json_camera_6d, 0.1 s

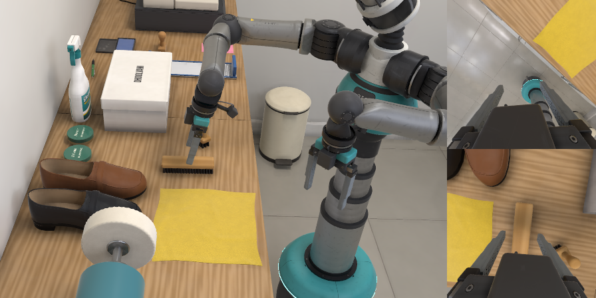R -94 6 1526, -27 77 58, -5 -61 79, 70. L 227 100 1217, -7 79 60, -73 -45 52, 80. Camera 999, 7 -79 -60
{"right": {"position": [-0.094, 0.006, 1.526], "rotation": [-0.961, -0.184, -0.206, -0.052, -0.611, 0.790], "gripper": 0.070}, "left": {"position": [0.227, 0.100, 1.217], "rotation": [-0.683, 0.405, -0.608, -0.728, -0.452, 0.516], "gripper": 0.080}}

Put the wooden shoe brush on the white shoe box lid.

{"right": {"position": [-0.093, 0.014, 1.532], "rotation": [-0.961, -0.183, -0.206, -0.054, -0.608, 0.792], "gripper": 0.070}, "left": {"position": [0.227, 0.100, 1.217], "rotation": [-0.683, 0.405, -0.608, -0.727, -0.453, 0.515], "gripper": 0.080}}
